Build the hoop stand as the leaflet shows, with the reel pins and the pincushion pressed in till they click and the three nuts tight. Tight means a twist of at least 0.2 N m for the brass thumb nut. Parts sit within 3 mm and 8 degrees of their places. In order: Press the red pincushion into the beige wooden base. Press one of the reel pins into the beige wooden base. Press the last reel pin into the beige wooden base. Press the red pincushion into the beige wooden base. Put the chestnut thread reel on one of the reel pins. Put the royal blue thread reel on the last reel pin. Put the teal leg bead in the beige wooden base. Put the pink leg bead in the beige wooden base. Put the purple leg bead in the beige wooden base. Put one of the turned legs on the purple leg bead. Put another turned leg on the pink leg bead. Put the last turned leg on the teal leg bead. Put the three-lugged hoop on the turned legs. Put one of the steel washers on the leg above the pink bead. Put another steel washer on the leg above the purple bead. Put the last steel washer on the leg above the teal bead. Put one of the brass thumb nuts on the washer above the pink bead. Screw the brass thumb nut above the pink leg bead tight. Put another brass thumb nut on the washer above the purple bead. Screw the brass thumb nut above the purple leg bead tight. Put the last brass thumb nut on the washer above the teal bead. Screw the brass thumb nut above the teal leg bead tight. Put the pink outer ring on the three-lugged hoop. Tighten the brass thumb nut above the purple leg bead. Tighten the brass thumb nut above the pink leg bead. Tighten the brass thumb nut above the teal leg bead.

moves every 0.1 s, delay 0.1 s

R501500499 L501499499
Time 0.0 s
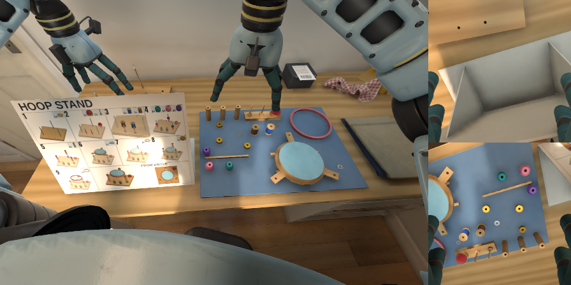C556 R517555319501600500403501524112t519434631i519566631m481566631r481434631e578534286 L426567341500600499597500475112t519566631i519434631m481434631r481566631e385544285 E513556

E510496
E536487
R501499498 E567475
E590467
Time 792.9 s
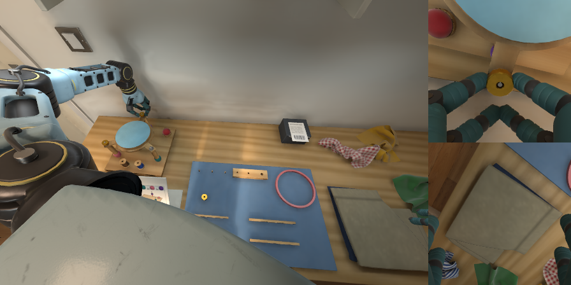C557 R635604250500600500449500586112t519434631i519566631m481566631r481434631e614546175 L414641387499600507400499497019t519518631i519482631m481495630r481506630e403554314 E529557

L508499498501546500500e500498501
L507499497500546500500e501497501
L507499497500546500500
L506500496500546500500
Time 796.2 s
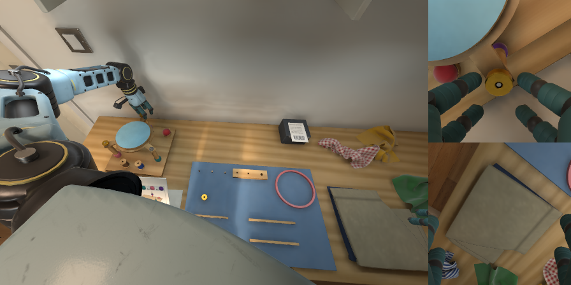C557 R635605250500600500449500586112t519434631i519566631m481566631r481434631e614546175 L416641387504600506421500561033t519524631i519475631m481476631r481524631e403554314 E529557

L494500501500454500500
L493499500500454500500
L493499499500454500500
L492499498501454500500
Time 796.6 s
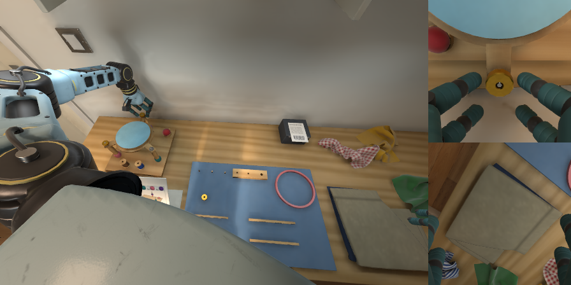C557 R635605250500600500449500586112t519434631i519566631m481566631r481434631e614546175 L414642387500600507400500508033t519524631i519475631m481476631r481524631e403554314 E529557

L492499497501454500500
L493499497500454500500
L494499496500454500500
L495500496500454500500
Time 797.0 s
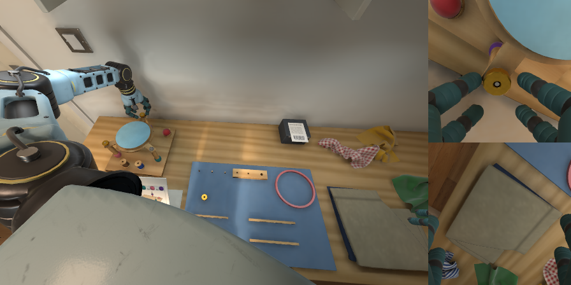C557 R635605250500600500449500586112t519434631i519566631m481566631r481434631e614546176 L411641386496600507412499452033t519524631i519475631m481476631r481524631e403554314 E529557

L495500495500454500500e501498502
L496500494500454500500e502497502
L497499493500454500500
L498499491500454500500
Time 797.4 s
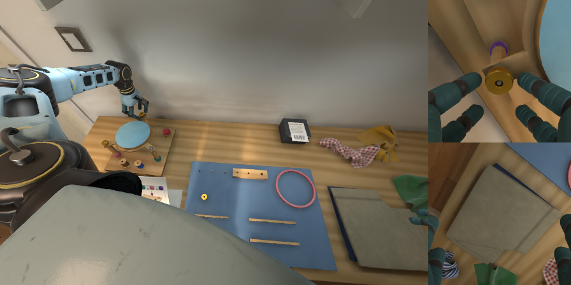C557 R635605250500600500449500586112t519434631i519566631m481566631r481434631e614546175 L409641384493600503453499412033t519524631i519475631m481476631r481524631e403553314 E529557

L499499492500455500500
L500498493500461500500
L500499495500470500500
L500499496500482500500
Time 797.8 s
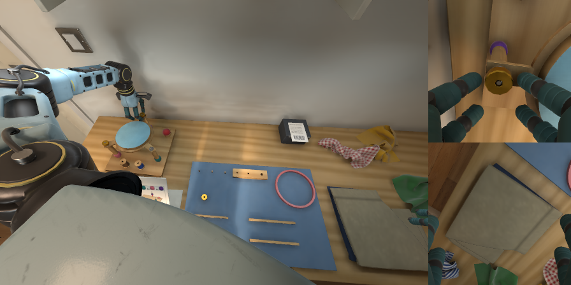C557 R635605250500600500449500586112t519434631i519566631m481566631r481434631e614546175 L409641381492600499504499400033t519524631i519475631m481476631r481524631e403554314 E529557

hold
hold
hold
L500500500
L501501500t500496499i500506499m500505499r500495499
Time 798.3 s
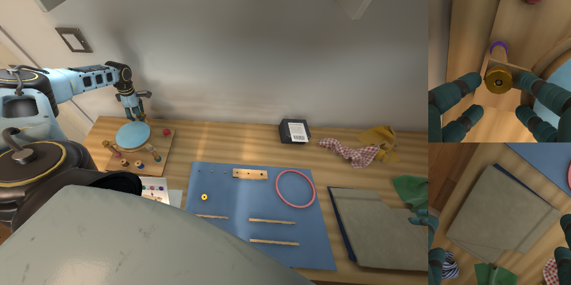C557 R635605250500600500449500586112t519434631i519566631m481566631r481434631e614546175 L409641381492600498515499401033t519524631i519475631m481476631r481524631e403554314 E529557

Lt500496500i500504500m500504500r500496500
Lt500496501i500504501
Lt500497501i500504501m500503501r500497501
L499500499t500496500i500504500m500503500r500497500
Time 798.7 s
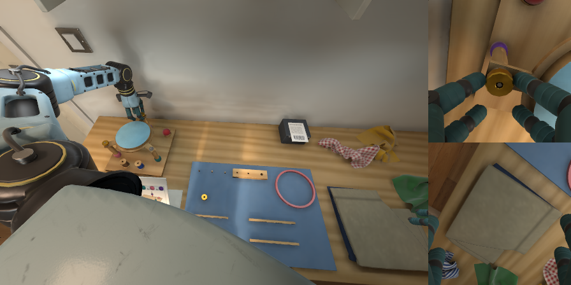C557 R635605250500600500449500586112t519434631i519566631m481566631r481434631e614546175 L410641381492600498515499401024t519520631i519479631m481479630r481521630e403554314 E529557

Lt500494500i500506500m500504501r500496501
L499501499500501500500i500506499m500504500r500496500
L500501501500508500500t499500500i500501500m500504500r500496500
L500501502500518500500t500501500m500505500r500495500
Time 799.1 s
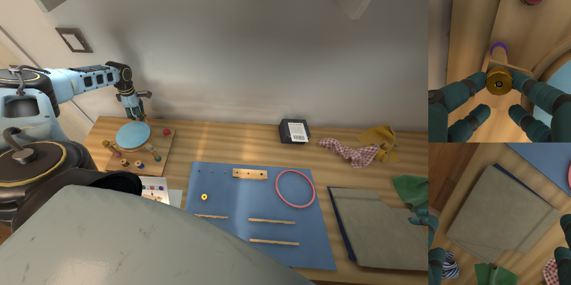C557 R635605250500600500449500586112t519434631i519566631m481566631r481434631e614546176 L410641381492600498514499401017t519516631i519483632m481484631r481517631e403554314 E529557

L500501504500530500500m500505500r500495500
L500501505500539500500m500505500r500495500
L501500506500544500500m500505500r500495500
L502501506501546500500m500505500r500495500
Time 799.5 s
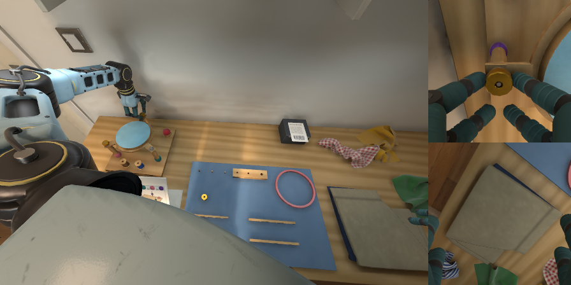C557 R635605250500600500449500586112t519434631i519566631m481566631r481434631e614546176 L409641383493600501476499403022t519518632i519480632m481489631r481511631e403554314 E529557

L503501505501546500500m500505500r500495500
L503501504501546500500m500505500r500495500
L504501504500546500500t500495499i500508498m500505498r500495498e501498502
L504500504500546501500t500491497i500515495m500510495r500490495
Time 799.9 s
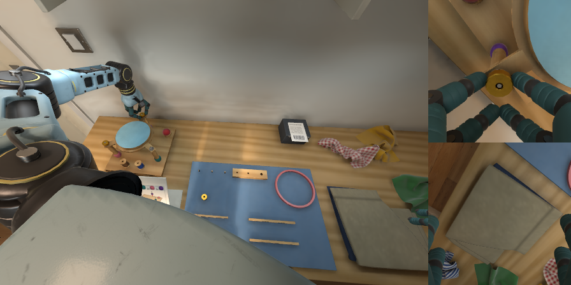C557 R635605250500600500449500586112t519434631i519566631m481566631r481434631e614546176 L411641385495600505427500432021t519518631i519480632m481493632r481507632e403554314 E529557

L505500504500546500500t499488495i500518493m500513492r500487492
L505500503501546500500t499490496i500515494
L505500503501546500500r500488494
L506500502501546500500m500511494
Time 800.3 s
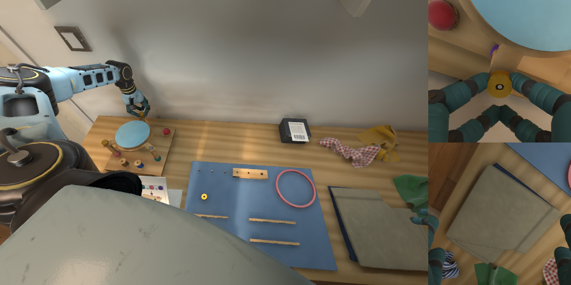C557 R635604250500600500449500586112t519434631i519566631m481566631r481434631e614546176 L413640387498600507401500483014t519515630i519485631m481496629r481504629e403553314 E529557

L506500501500546500500t500491497
L506500500500546500500
L506500499500546500500
L506500497501546500500
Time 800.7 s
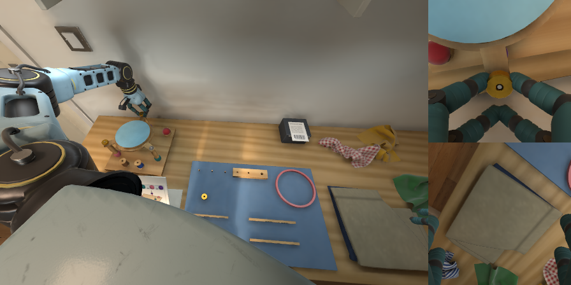C557 R635604250500600500449500586112t519434631i519566631m481566631r481434631e614546176 L415641387502600507408499539013t519515630i519485631m481496629r481504630e403554315 E529557

L506500497501547499500
L506501496500547499500e501498500
L505500496500546499500e502498502
L505500495500545500500
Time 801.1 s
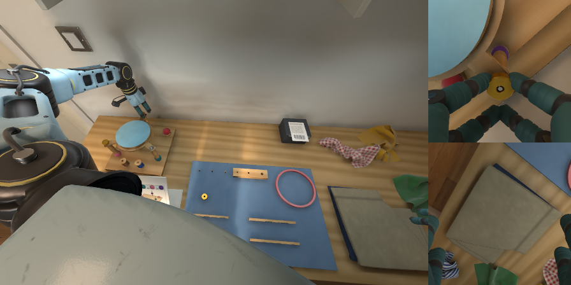C557 R635604250500600500449500586112t519434631i519566631m481566631r481434631e615546176 L417641386506600505445500584011t519514630i519486630m481496629r481505630e403554314 E529557

L504500495500539500500m500511495
L504500496500531499500
L504500498500519499500
L504500499
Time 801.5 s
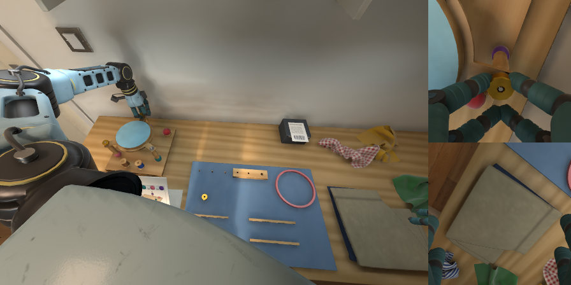C557 R635605250500600500449500586112t519434631i519566631m481566631r481434631e615546176 L418641384507600501487500599011t519514630i519486630m481497629r481505631e403554314 E529557

hold
hold
hold
hold
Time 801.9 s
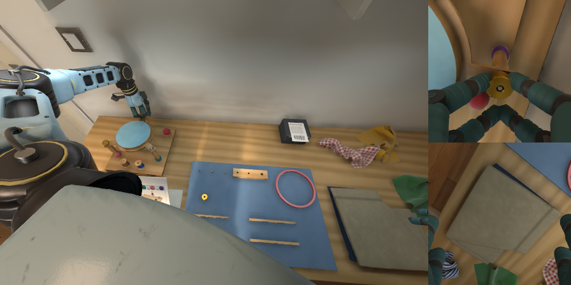C557 R635605250501600500449500586112t519434631i519566631m481566631r481434631e615546176 L418641384507600501492500600012t519514630i519486630m481496630r481505631e403554314 E529557

Lt499494498i500510496m500507496r500492495
Lt499502500i500500499m500495500r500505499
Lt499509501i500492501m500483502r500517501
Lt500510500i500490501m500481501r500518501
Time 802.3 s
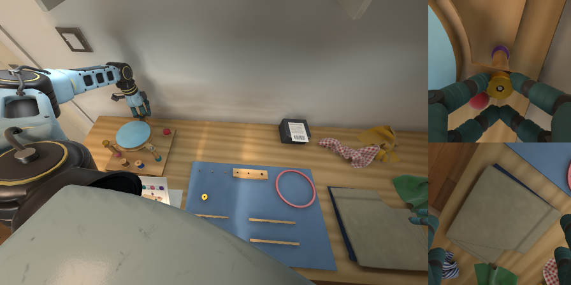C557 R635605250501600500449500586112t519434631i519566631m481566631r481434631e615546176 L418641384508600501492500600015t519516631i519485630m481493630r481507630e403554314 E529557

Lt500509500i500490501m500485501
Lt500503500i500495501
hold
hold
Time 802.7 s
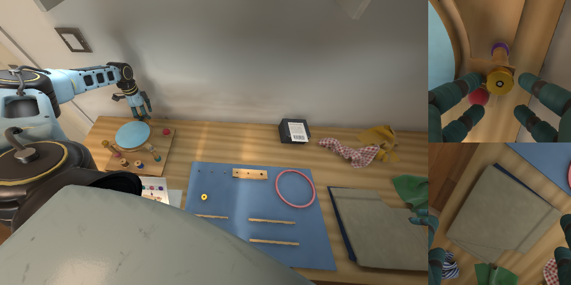C557 R635605250500600500449500586112t519434631i519566631m481566631r481434631e614546176 L419641384508600501492500600033t519525631i519475631m481476631r481524631e403554314 E529557

Lr500501500
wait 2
Li500501500
hold
L499501500501494500500
L499501502501485500500
L499501504501474500500
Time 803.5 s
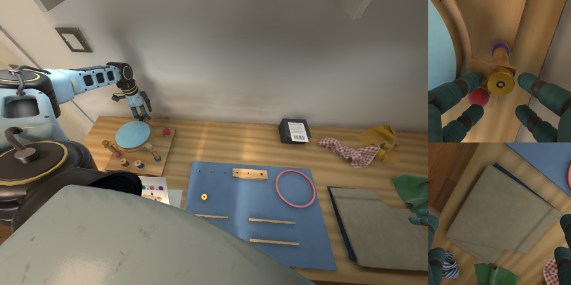C557 R635605250500600500449500586112t519434631i519566631m481566631r481434631e614546176 L419641384508600501490500599033t519525631i519476631m481476631r481524631e403554314 E529557

L499501505500464500500
L499501506500458499500
L498500505500455499500
L496500505501455500500
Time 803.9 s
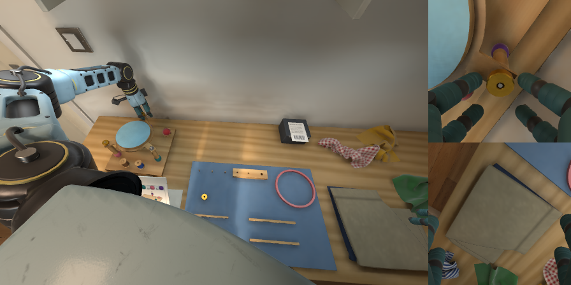C557 R635605250500600500449500586112t519434631i519566631m481566631r481434631e614546176 L418641386506600504452500588032t519525631i519476631m481476631r481524631e403554315 E529557

L494500504501455500500
L493500502501455500500
L493500501500455500500e502498502
L493500501500455500500e503497503
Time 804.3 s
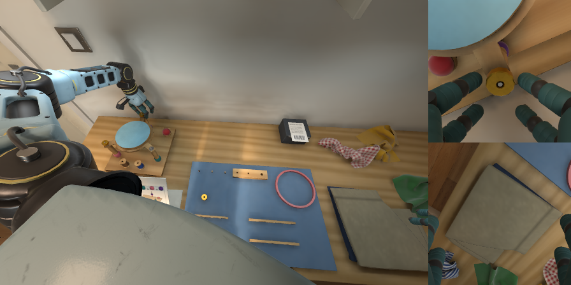C557 R635605250500600500449500586112t519434631i519566631m481566631r481434631e614546175 L416642387504600507413500548033t519525631i519476631m481476631r481524631e403555314 E529557

L493499501500455500500
L493499499500455500500
L493499498500455500500
L493499497500455500500
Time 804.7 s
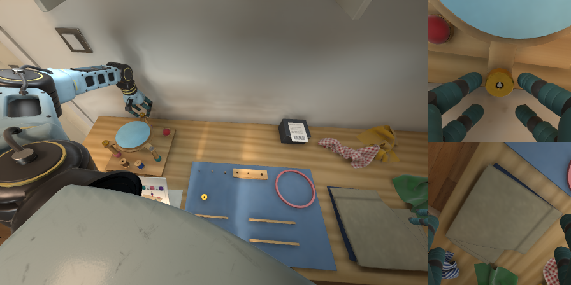C557 R635605250500600500449500586112t519434631i519566631m481566631r481434631e614546175 L413642387499600508400500494033t519525631i519476631m481476631r481524631e404554314 E529557

L494499496500455500500
L495499495500455500500
L496499495500455500500
L496499494500455500500
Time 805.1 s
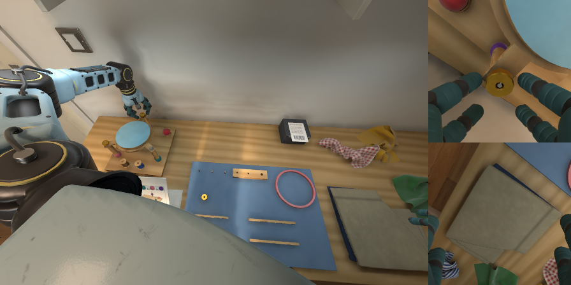C557 R635605250500600500449500586112t519434631i519566631m481566631r481434631e614546175 L411642386495600506419500441033t519525631i519476631m481476631r481524631e403554314 E529557

L496499493500456500500
L498499493500460500500
L500499494500467500500
L501500496500478500500
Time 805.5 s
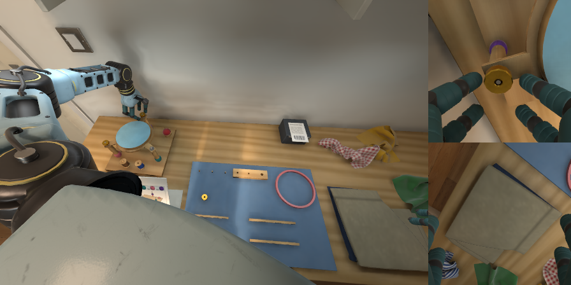C557 R635605250501600500449500586112t519434631i519566631m481566631r481434631e615546175 L410642384493600502461499408034t518526631i519476631m481476631r481524631e404554314 E529557

hold
hold
hold
hold
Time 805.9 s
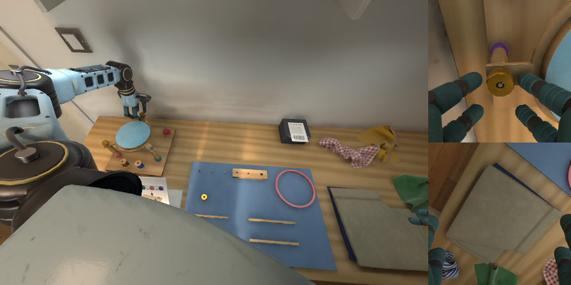C557 R635605250500600500449500586112t519434631i519566631m481566631r481434631e614546176 L409641383492600501480499402033t518525631i519476631m481476631r481524631e403554314 E529557

hold
L499500499t500499500i500502500m500502500r500498500
Lt500496499i500508498m500508498r500493498
L498500499t500496500i500505500m500505500r500495500
Lt500496500i500504500m500505500
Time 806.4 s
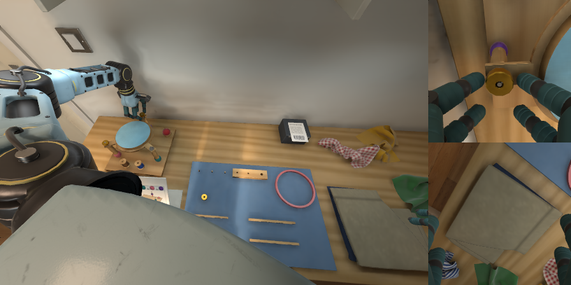C557 R635605250500600500449500586112t519434631i519566631m481566631r481434631e614546176 L409642383492600501479499402027t518523630i519480630m481479631r481521630e403554314 E529557

Lt500497501i500503501m500503501r500497501
Lt500496500i500505500m500504500r500496500
Lt500496500i500505500m500505500r500496500
L501500499500501500500t500495500i500506499m500505500r500496500
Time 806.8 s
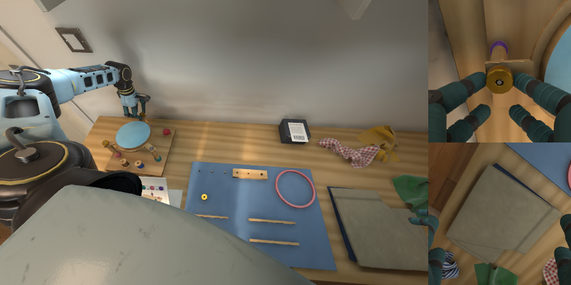C557 R635605250500600500449500586112t519434631i519566631m481566631r481434631e614546176 L409641383492600501480499402021t519519631i519482631m481484631r481517631e403554314 E529557

L501500500500509500500t500495500i500501499m500505500r500496500
L501501502500518500500t500495500m500505500r500496500
L501501504501530500500t500501500m500505500r500496500e501498502
L502501505501538500500m500505500r500496500
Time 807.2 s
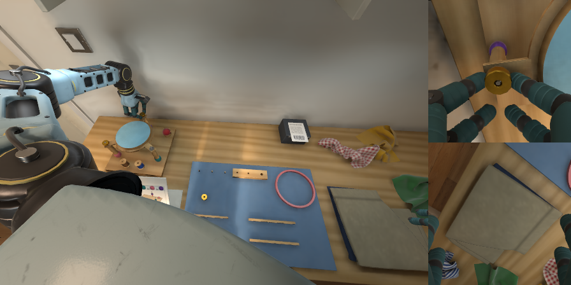C557 R635605250500600500449500586112t519434631i519566631m481566631r481434631e614546176 L409641383493600502466499406017t519515631i519482631m481490631r481513631e403554314 E529557

L503501505500543501500i500500501m500505500r500496500
L504501504500544501500i500500501m500504500r500496500
L504501503500545500500i500501500r500496500
L505502502500545500500i500501499r500496500
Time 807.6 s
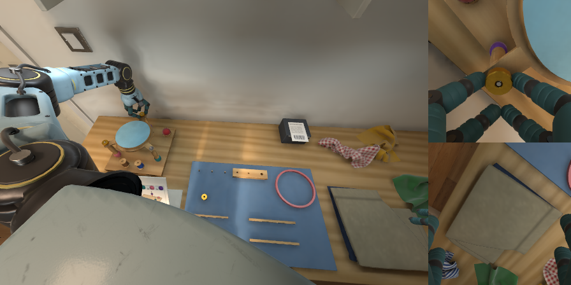C557 R635604250500600500449500586112t519434631i519566631m481566631r481434631e614546176 L410641386494600505423499436022t519518631i519480632m481494631r481509631e403553314 E529557

L505502502501545500500t500497499i500506498m500504498r500497499
L505500501501545500500t500494498i500512497m500509496r500493497
L505499500501545500500t500493497i500513496m500511495r500491495
L505499499500545500500t500494498
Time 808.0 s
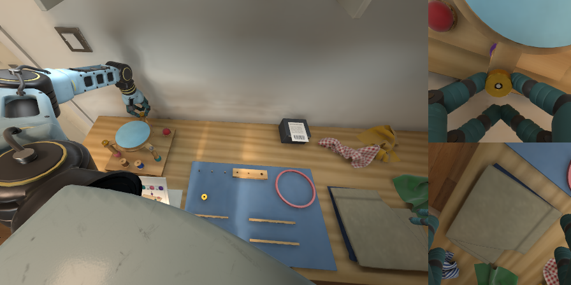C557 R635604250500600500449500586112t519434631i519566631m481566631r481434631e614546176 L413641387499600508401500487015t519515630i519484631m481497631r481507631e403554314 E529557

L505500499500545500500r500492496
L505500498500545500500e502498502
L505500497500545500500
L505500496500545500500
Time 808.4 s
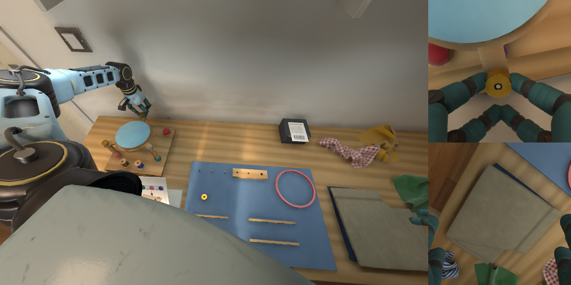C557 R635604250500600500449500586112t519434631i519566631m481566631r481434631e614546175 L415641387503600507409500542014t519514630i519484631m481498630r481506630e403554314 E529557

L505501495500545500500
L504503494500545500500
L503503494500545500500
L503502494500544500500
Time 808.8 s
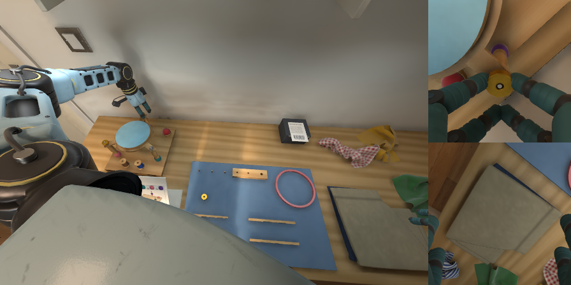C557 R635605250500600500449500586112t519434631i519566631m481566631r481434631e614546176 L417641386506600504446500584015t519515630i519484630m481497630r481507630e403554315 E529557

L502502495501538499500
L501502495500530499500
L500502496500518499500
hold
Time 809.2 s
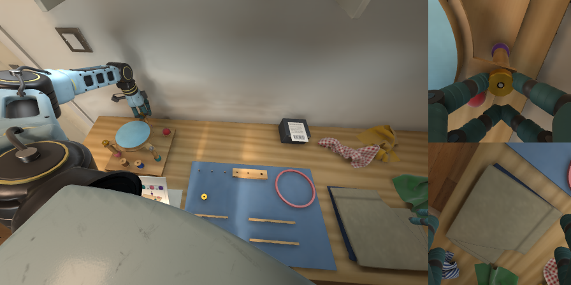C557 R635605250500600500449500586112t519434631i519566631m481566631r481434631e614546176 L418641384508600501488500599014t519516630i519486630m481497630r481507630e403554314 E529557

hold
hold
hold
L500502500i500507498
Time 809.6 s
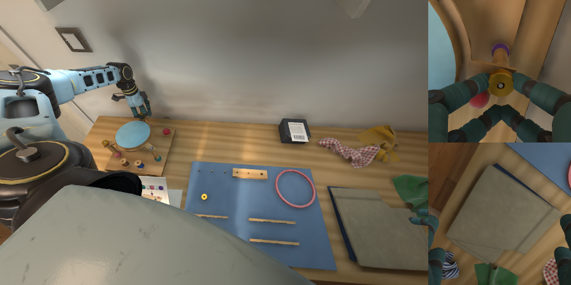C557 R635605250500600500449500586112t519434631i519566631m481566631r481434631e614546176 L419641384508600501492500600014t519516630i519485630m481497630r481507630e403554314 E529557

Lt500497499i500503499m500500498r500500498
Lt500501500i500499500m500491500r500506500
Lt500509501i500492501m500482501r500513501
L500502499500500500500t500512501i500488501m500481501r500515501
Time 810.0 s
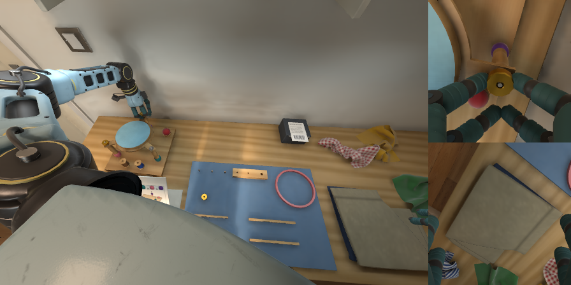C557 R635605250500600500449500586112t519434631i519566631m481566631r481434631e614546176 L419641384508600501492500600019t519518631i519483630m481493630r481510630e403554314 E529557

Lt500506500i500491501r500512501
Lt500501500i500496501r500507500
Lt500498500
Li500501501m500498500
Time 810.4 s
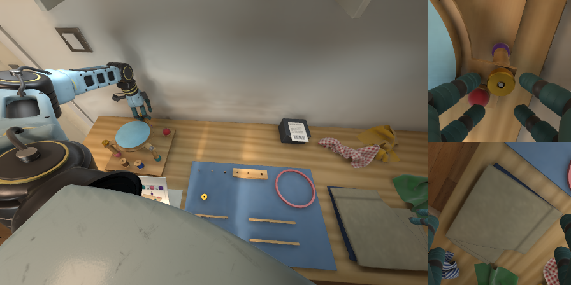C557 R635605250500600500449500586112t519434631i519566631m481566631r481434631e614546176 L419641384507600500492500600035t519526631i519474630m481477631r481523631e403554314 E529557

hold
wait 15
L499502502501491499500
L498501504501482499500
L498501506501470500500
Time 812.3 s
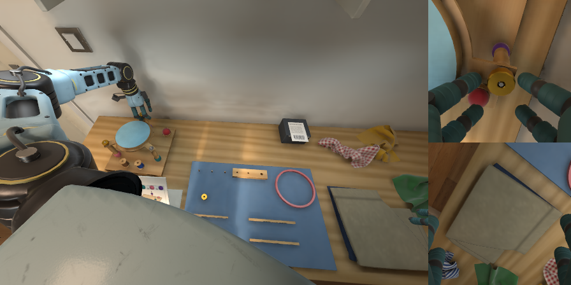C557 R635605250500600500449500586112t519434631i519566631m481566631r481434631e614546176 L419641384507600501489500599033t519525631i519475631m481475631r481524631e403554314 E529557

L498500507501462500500
L498500506501457500500e501497502
L496500506501456500500
L495500504501456500500
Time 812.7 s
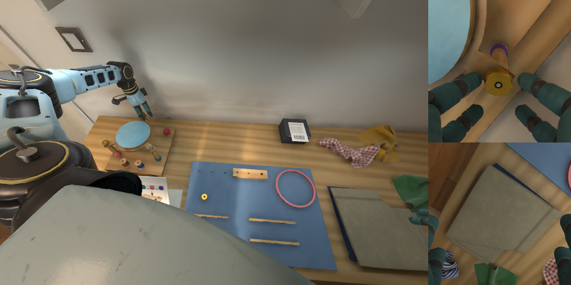C557 R635604250500600500449500586112t519434631i519566631m481566631r481434631e614546176 L418641386506600504449500586033t519525631i519475631m481475631r481524631e404554315 E529557

L494500503501455500500
L494499501501455499500
L493499500500455500500
L493499500500456500500
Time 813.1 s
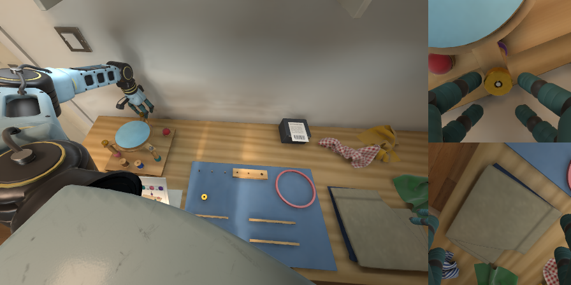C557 R635604250500600500449500586112t519434631i519566631m481566631r481434631e614546175 L415641387503600507411499545033t519525631i519475631m481475631r481524631e403554314 E529557

L494499500500456500500
L494499499500456500500
L493499497500455500500
L493500496500455500500
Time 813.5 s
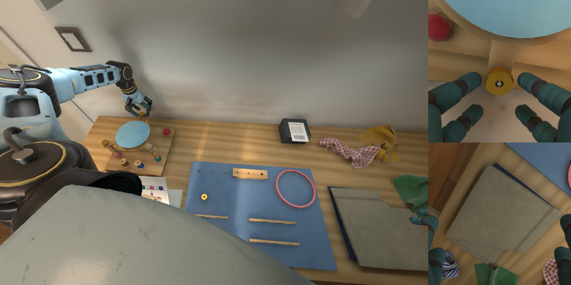C557 R635604250500600500449500586112t519434631i519566631m481566631r481434631e614546175 L413641387499600508400499491033t519525631i519475631m481475631r481524631e403554314 E529557

L494500496500455500500
L495500495500456500500e502497502
L495500495500456500500
L495500495501456500500
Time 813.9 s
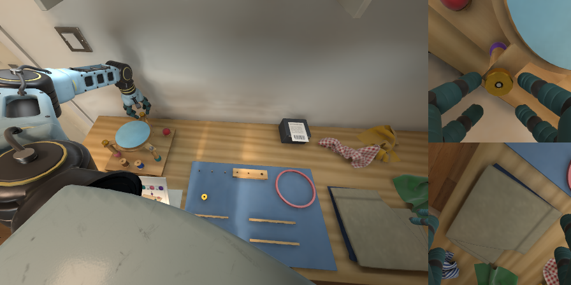C557 R635604250500600500449500586112t519434631i519566631m481566631r481434631e614546175 L411641386495600506420499439033t519525631i519475631m481475631r481524631e403554314 E529557

L496500494500455500500
L498499493500455500500
L501499493500457500500
L503499494500463500500
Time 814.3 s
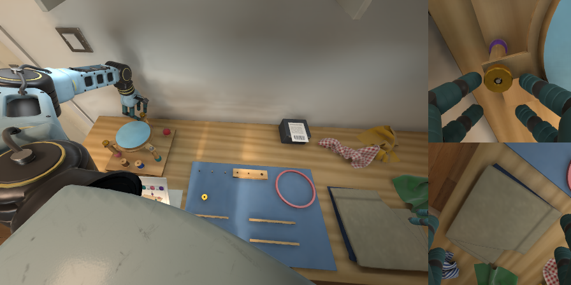C557 R635605250501600500449500586112t519434631i519566631m481566631r481434631e615546175 L409642384492600502465499406035t517526631i519475631m481475631r481524631e404554314 E529557

L501500495501470500500
L500500497501482500500
hold
L499501498500498500500
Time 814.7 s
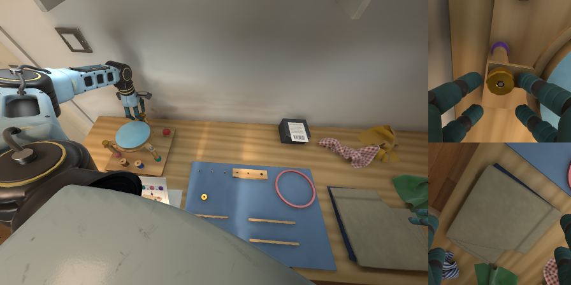C557 R635605250500600500449500586112t519434631i519566631m481566631r481434631e614546176 L409641382492600499503500400033t518525631i519475631m481475631r481524631e403554314 E529557

hold
hold
hold
hold
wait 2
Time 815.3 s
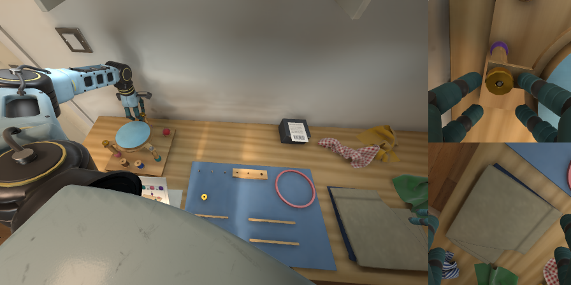C557 R635605250500600500449500586112t519434631i519566631m481566631r481434631e614546176 L409641382492600499505499400033t519525631i519475631m481475631r481524631e403554314 E529557

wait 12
Lt500495500i500505500m500504500r500495500
Lm500505500
Lt500495500i500505500r500495500
Lt500495500i500505500m500505500r500495500
Lt500495500i500506500m500505500r500495500
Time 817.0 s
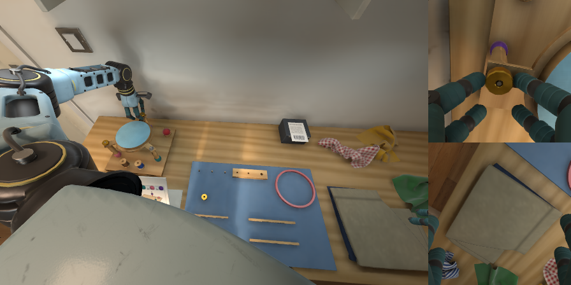C557 R635605250500600500449500586112t519434631i519566631m481566631r481434631e614546176 L409641382492600499505499400024t519520631i519479631m481479631r481520631e403554314 E529557

Lt500495500i500506500m500505500r500495500
L499501500500501500500t500495500i500506499m500505500r500495500
L499501501500507500500t500495500i500501499m500505500r500495500
L499501502500516500500t500499500m500505500r500495500
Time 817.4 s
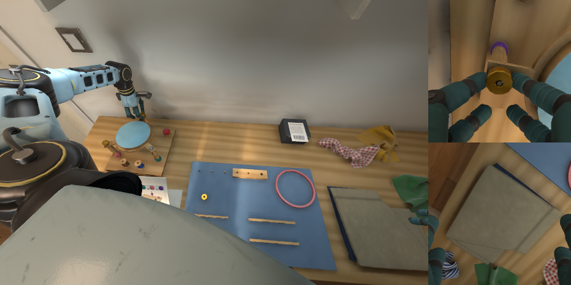C557 R635605250500600500449500586112t519434631i519566631m481566631r481434631e614546176 L409641382492600499504499400017t519516631i519483632m481485631r481514631e403554314 E529557

L499501504500527500500m500505500r500495500
L500502505500536500500i500501500m500505500r500495500
L501502506500541501500i500501500m500505500r500495500
L502502506501543500500i500501500m500505500r500495500
